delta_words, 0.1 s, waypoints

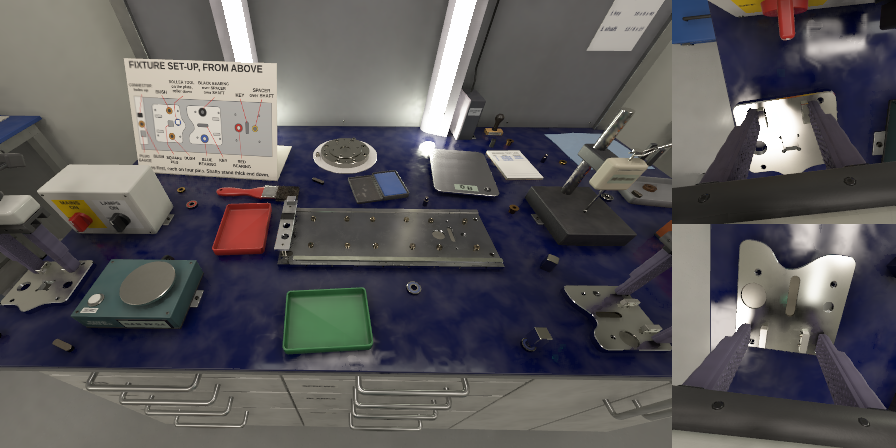R 541 454 229, 0 100 0, 1 0 100, 78. L -574 460 333, 0 100 0, 100 0 4, 58. Base. Head 0 46. Camera 485, 0 72 70, 100 0 0

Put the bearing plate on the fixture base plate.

R down 7 tipaway 0 L down 1 ccw 1 close 10 B500500500 E496498
